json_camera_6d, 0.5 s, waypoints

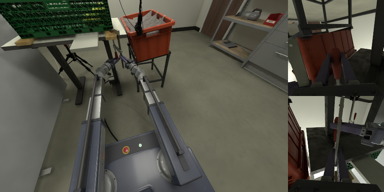R -194 -340 820, -67 -69 27, -72 53 -45, 6. L -250 -356 906, 40 -70 59, -92 -31 26, 26. Camera 978, 0 -65 -76
{"right": {"position": [-0.194, -0.340, 0.820], "rotation": [-0.168, 0.504, 0.847, -0.719, 0.525, -0.455], "gripper": 0.006}, "left": {"position": [-0.250, -0.356, 0.906], "rotation": [-0.001, 0.644, 0.765, -0.917, -0.305, 0.256], "gripper": 0.026}}

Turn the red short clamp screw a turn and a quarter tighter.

{"right": {"position": [-0.194, -0.339, 0.820], "rotation": [-0.166, 0.506, 0.847, -0.716, 0.528, -0.456], "gripper": 0.000}, "left": {"position": [-0.251, -0.356, 0.907], "rotation": [-0.004, 0.645, 0.764, -0.998, -0.050, 0.037], "gripper": 0.014}}
